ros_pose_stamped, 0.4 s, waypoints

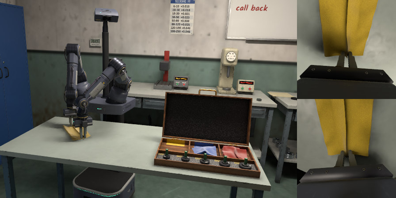R 379 -39 14, 1 0 -100, 79 -61 0, 13. L 525 151 14, 1 -1 -100, -79 62 -1, 11. Base. Camera 1759 1027 636, -91 -33 -24, -35 94 3
right_pose: {position: {x: 0.3790, y: -0.0391, z: 0.0138}, orientation: {x: 0.898, y: 0.439, z: 0.002, w: 0.002}}
right_gripper: {position: 0.0127}
left_pose: {position: {x: 0.5249, y: 0.1506, z: 0.0138}, orientation: {x: -0.439, y: 0.899, z: -0.005, w: 0.001}}
left_gripper: {position: 0.0106}
base: {forward: 0.0000, left: 0.0000, turn_left: 0.000}

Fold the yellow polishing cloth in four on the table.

right_pose: {position: {x: 0.3744, y: -0.0361, z: 0.0123}, orientation: {x: 0.899, y: 0.439, z: 0.000, w: 0.001}}
right_gripper: {position: 0.0229}
left_pose: {position: {x: 0.5190, y: 0.1544, z: 0.0106}, orientation: {x: -0.439, y: 0.899, z: -0.001, w: 0.000}}
left_gripper: {position: 0.0228}
base: {forward: 0.0000, left: -0.0001, turn_left: 0.000}
